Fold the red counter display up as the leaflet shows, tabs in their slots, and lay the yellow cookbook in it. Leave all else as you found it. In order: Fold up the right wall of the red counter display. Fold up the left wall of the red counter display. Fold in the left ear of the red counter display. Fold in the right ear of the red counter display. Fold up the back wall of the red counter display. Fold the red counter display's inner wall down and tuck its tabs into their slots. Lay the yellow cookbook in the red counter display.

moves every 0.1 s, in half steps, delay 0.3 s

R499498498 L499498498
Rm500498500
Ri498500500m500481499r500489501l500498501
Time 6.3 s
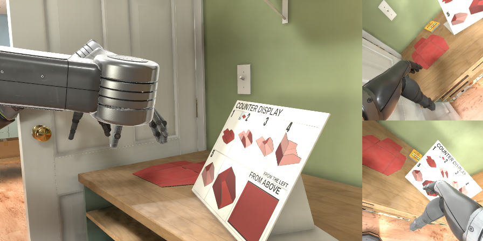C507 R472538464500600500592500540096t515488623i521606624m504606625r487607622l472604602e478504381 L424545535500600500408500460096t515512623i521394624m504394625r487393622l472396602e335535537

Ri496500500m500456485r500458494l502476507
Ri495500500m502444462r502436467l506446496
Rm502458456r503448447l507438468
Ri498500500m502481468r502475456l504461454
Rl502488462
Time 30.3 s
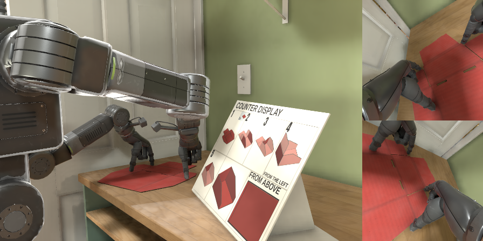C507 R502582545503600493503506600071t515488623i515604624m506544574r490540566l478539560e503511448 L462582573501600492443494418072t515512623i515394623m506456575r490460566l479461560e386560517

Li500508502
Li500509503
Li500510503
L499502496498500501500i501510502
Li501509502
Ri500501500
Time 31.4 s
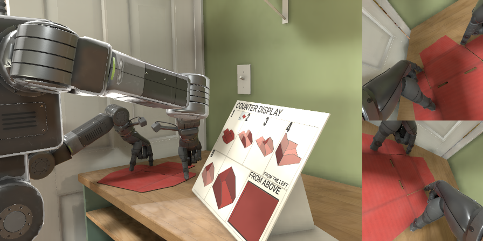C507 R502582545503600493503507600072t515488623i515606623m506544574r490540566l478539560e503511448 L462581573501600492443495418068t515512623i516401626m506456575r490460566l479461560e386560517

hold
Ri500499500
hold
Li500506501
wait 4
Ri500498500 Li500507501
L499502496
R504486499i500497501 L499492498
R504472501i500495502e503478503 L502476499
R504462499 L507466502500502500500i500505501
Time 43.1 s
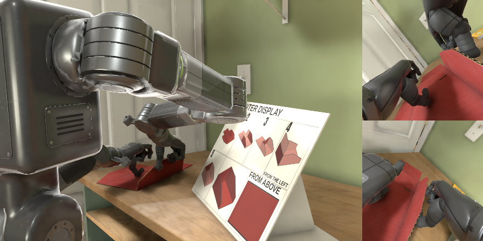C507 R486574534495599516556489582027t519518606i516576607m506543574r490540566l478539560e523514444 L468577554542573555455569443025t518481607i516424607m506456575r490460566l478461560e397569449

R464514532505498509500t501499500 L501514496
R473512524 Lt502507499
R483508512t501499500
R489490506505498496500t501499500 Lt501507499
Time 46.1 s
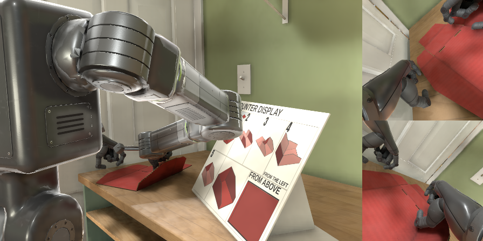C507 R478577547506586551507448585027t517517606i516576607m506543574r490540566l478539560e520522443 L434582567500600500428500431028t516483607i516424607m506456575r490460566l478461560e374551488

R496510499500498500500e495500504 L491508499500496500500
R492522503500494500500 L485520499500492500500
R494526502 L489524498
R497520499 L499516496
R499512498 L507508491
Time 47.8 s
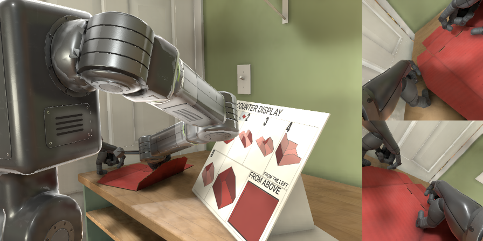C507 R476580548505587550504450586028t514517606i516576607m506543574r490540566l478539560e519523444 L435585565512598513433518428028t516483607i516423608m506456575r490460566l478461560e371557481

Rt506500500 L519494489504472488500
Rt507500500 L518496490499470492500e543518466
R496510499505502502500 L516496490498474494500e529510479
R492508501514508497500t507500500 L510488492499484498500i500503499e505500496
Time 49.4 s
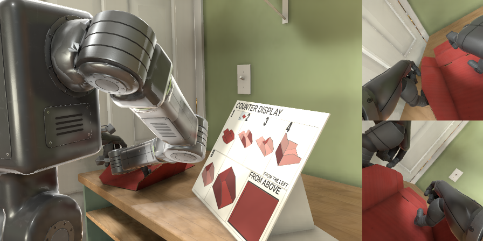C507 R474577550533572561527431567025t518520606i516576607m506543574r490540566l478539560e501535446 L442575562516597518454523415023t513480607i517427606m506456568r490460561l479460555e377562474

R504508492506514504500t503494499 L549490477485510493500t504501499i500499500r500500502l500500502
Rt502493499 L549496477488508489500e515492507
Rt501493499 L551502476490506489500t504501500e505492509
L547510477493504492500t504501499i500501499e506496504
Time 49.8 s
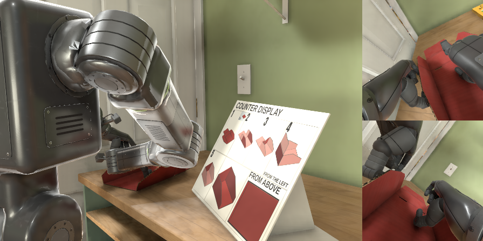C507 R476577549535572559537431562026t519519607i516576607m506543574r490540566l478539560e498537446 L450573558517599500445510417029t514484607i516423608m506456574r490460564l479461558e382557481

Rt500493499 L541514479495502493500e504500501
Rt500493499 L531510485t503500499i500501500e499498503
Rt499492499 L518498490501500497500e491496505
L513474495507500495500e493496505
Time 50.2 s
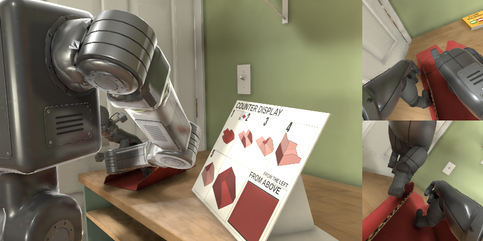C507 R476577549536572559539431561026t519519607i516576607m506543574r490540566l478539560e496537446 L459575554523597493442508419029t516483607i516423608m506456574r490460566l479460559e384556483

Rt499492499 L513450502514502491500
L504434524521504488500
Rt499492498 L492434545523504488500t500501500
R500506494500500500500t498492498 L485454567524502490500
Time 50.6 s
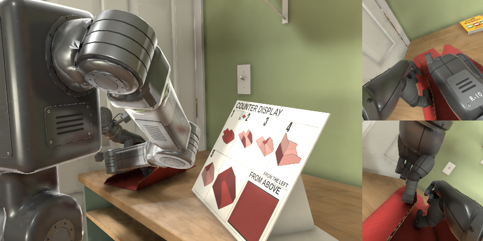C507 R476577549536572559539431560027t518518607i516576607m506543574r490540566l478539560e496537446 L463573553526596495442512419028t518483606i516423608m506456574r490460566l479460559e383555483

R500502494 L484478576521500495500t498500500
R501496491501498502500 L485490584518498498500
R502492489501498504500 L487492583516498498500
R502488487499498504500t500497497 L491494577516498498500t499500500
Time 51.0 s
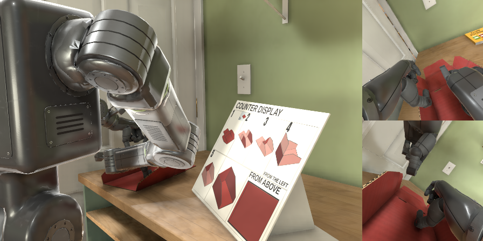C507 R475577549536572559540431561028t516516607i516576607m506543574r490540566l478539560e496537446 L462562564533594509442528424028t518483607i516423608m506456574r490460566l479460559e382552487

R498488484499496504500t500501498 L497498569515498501500
R497490478500496506500t501504498 L501510559513498502500
R496496470501494508500t501504499 L506528549511496500500
R492498460501492510500 L512552540508496499500
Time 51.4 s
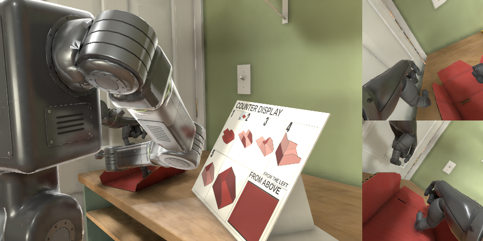C507 R475576547533574559541433562032t515513608i516576607m506543574r490540566l478539560e499538445 L459561581534592520443537427028t516483606i516423608m506456574r490460566l479460559e383546493

R493498456501492510500 L516564533506498500500
R495498468 L512548517
R499498485501498502500e511498496
hold
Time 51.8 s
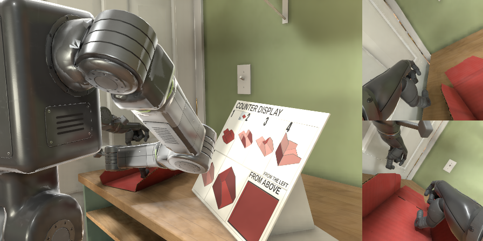C507 R473575541526575560542435563028t516517607i516576607m506543574r490540566l478539560e505539441 L460569592533591526444541428028t516483606i516423608m506456574r490460566l479460559e388541496

hold
L499498498
hold
hold
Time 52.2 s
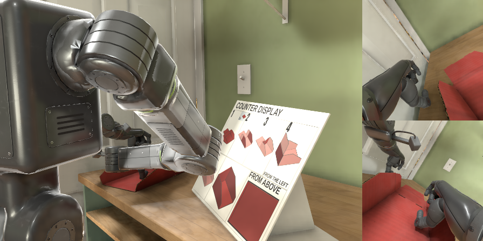C507 R473575538524576561542435564027t516517607i516576607m506543574r490540566l478539560e508540439 L462573593533590527444542429028t516483607i516423608m506456574r490460566l479460559e391540497

hold
hold
R499498498
R499500498
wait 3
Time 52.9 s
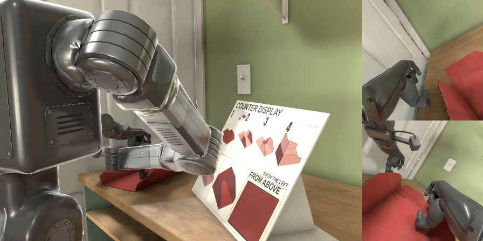C507 R473575539524576561542435564027t516517607i516576607m506543574r490540566l478539560e508540439 L461573594533590527444542429028t516483607i516423608m506456574r490460566l479460559e391540497

R504506488501506502500 L526514483499506498500
R508514480501510502500 L548530468496514495500
R507516483 L554530462492516488500
R506510492 L547518465488512485500
R502508495 L545508465489508487500
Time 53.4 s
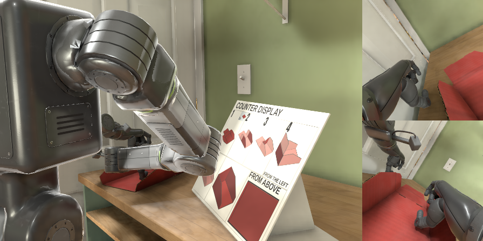C507 R473576538524576561543436563027t516517607i516576607m506543574r490540566l478539560e507540439 L463574593534590527443542429028t516483606i516423608m506456574r490460566l479460559e392540497

Rt499499500 L545502465491506493500
Rt499498500 L544502461
R504506499 L538498457
Rt499497500 L531500449501506504500
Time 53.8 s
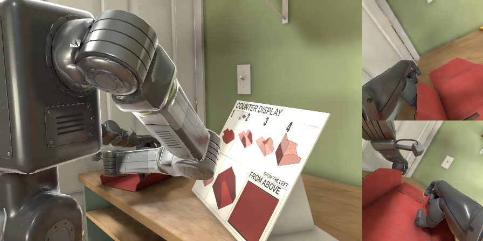C507 R474578536525576560545436562026t517519606i516576607m506543574r490540566l478539560e507542438 L473579585543588517441542432028t516483606i516423608m506456574r490460566l479460559e397539496

Rt499496500 L521500446501512508500
L506498445502512512500t501500500
Rt499496500 L492496446501510510500
Rt499496500 L478496450502506506500e454530482
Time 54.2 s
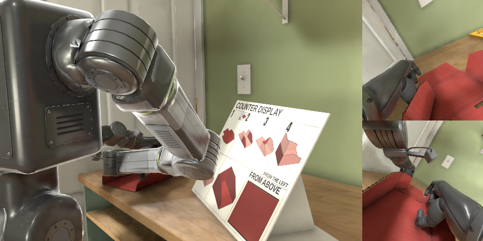C507 R474578536525576560546436562025t516519606i516576607m506543574r490540566l478539560e507542438 L481580577544589514439541433028t515483606i516423608m506456574r490460566l479460559e398543493

Rt499496500 L469496460e443524488
L464498470
Rt499496500 L464496481
L481486494
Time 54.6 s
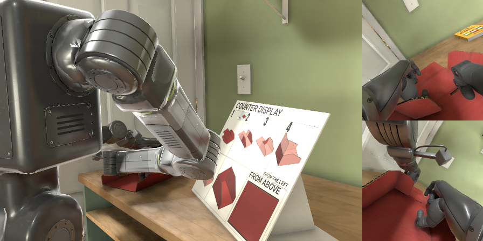C507 R474578536525576560546436562027t516518607i516576607m506543574r490540566l478539560e507542438 L480579566539591512431537438028t516482607i516423608m506456574r490460566l479460559e392549489

L504474505
L522450515
L528430526
Rt499496499 L523414528
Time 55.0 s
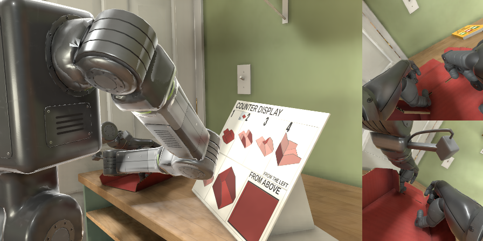C507 R474578536525576560546436562027t516518607i516576607m506543574r490540566l478539560e507542438 L474579563539591512431538438027t517482606i516423608m506456574r490460566l479460559e384552487

R503502497 L513412525
R506474500500500500500 L493426517504496499500
R512440504496500501500t499496499e525474510 L478450510508492497500
R525414504496494506500t500500499e549460506 L467474503509490495500
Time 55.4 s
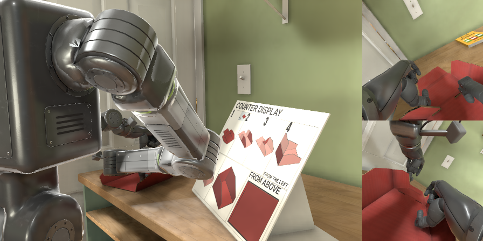C507 R474578536525576560546436562027t516518607i516576607m506543574r490540566l478539560e507542438 L478567567539591512431537438028t517482606i516423608m506456574r490460566l479460559e389546492

R538412499493488511500t501502499e566456494 L466486499506492494500
R552424499491486516500e574456481 L465492495506494492500
R561442504491484516500e569456478 L464494489507494491500
R572468517489490512500 L457500475509492488500
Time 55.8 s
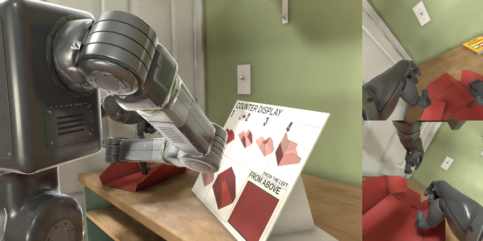C507 R476569537523578558546439564030t515515607i516576607m506543574r490540566l478539560e512537439 L475556570540590517435541436028t517483606i516423608m506456574r490460566l479460559e387545494

R581488531487496507500 L453504461510490486500
R587500544486502503500 L450510443514490485500
R593506548485502501500e511464513 L452512434516490484500
R586510546487502498500 L464514432514490487500
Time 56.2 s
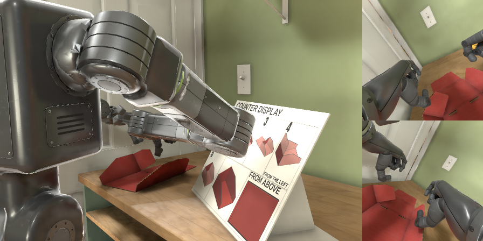C507 R488557539510584554546448572027t516517606i516576607m506543574r490540566l478539560e525529435 L467555569545586524441548435028t517483606i516423608m506456574r490460566l479460559e379550489

R574512542489502498500 L479520440512490492500
R552526533492504496500 L495534451508492497500
R535540526494504496500 L508552461506494500500
R518560521 L514574468505496502500
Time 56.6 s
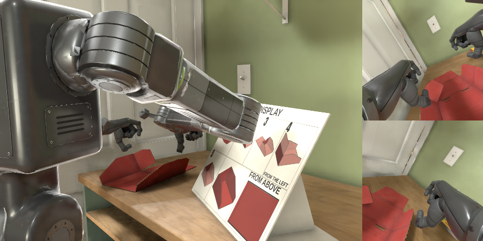C507 R506559548510589545547456577027t516517606i516576607m506543574r490540566l478539560e527522437 L458557557551578535451560437028t517483606i516423608m506456574r490460566l479460559e369561474

R508568518499502496500 L512586468506496504500
R503550509 L507560478
R498516501501500497500 L503522490
L501500497
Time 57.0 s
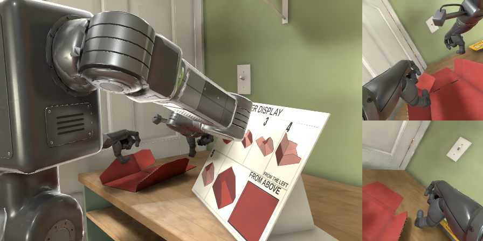C507 R514567554512591540547459578027t516517606i516576607m506543574r490540566l478539560e523523441 L458567549550576541455564438028t517483606i516423608m506456574r490460566l479460559e370567461

R499498496
hold
R496508501501500502500 L499504498
R487524507503500503500e482508508 L499512498
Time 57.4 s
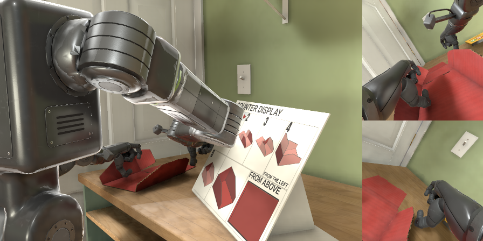C507 R514573555514590540547458578027t516517606i516576607m506543574r490540566l478539560e519526442 L459575547549576543455564438028t517483606i516423608m506456574r490460566l479460559e371569456

R477534512507498508500e476512510 L501518496500502500500
R467528520509494514500e472514510 L501516497
R461514527510492516500e465512514 L499510498
R458504532508492512500e459504521 Lt499501500
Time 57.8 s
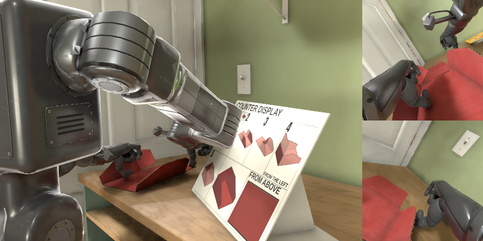C507 R513576556513590541547458577027t516517606i516576607m506543574r490540566l478539560e518526442 L459577547549576543455564438028t517483606i516423608m506456574r490460566l479460559e371569456

R454502531505496507500
R450500528
R445498519500496500500
R444498509495490498500e474486517 Lt500503501
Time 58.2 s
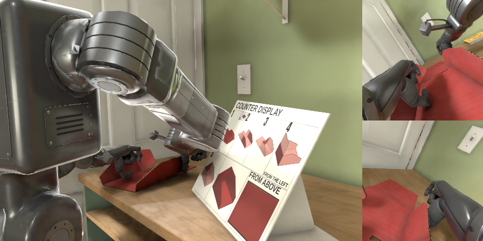C507 R506579561502588547548458577027t516517606i516576607m506543574r490540566l478539560e511528446 L459578546549576543454564438026t516481606i516423608m506456574r490460566l479460559e371569456

R446498496490488497500e491486512
R447496482490488495500e507492502 Lt499503500
R455498469492492494500 Lt499503500
R465496459
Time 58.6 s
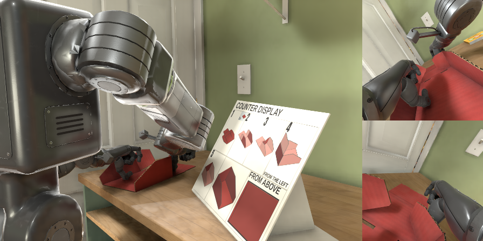C507 R495580566500589546545459579027t516517606i516576607m506543574r490540566l478539560e503527450 L459578547549576542454564438026t516481606i516423608m506456574r490460566l479460559e371569456

R480496456
R490498455
R500494468
R503484490
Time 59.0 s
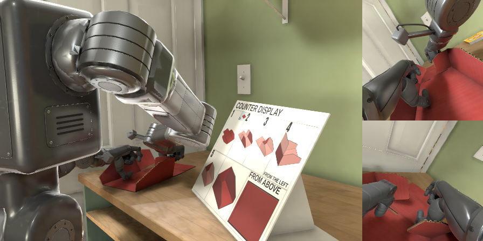C507 R486580561500591541539462584027t516517606i516576607m506543574r490540566l478539560e506527449 L459578547549576542454564438027t516482607i516423608m506456574r490460566l479460559e371569456

R510464516t500499500 Lt499504500
R517440530e503460520
R522420533e510448522 L501504496500502500500
R524410526 L504494488500508500500t499504499
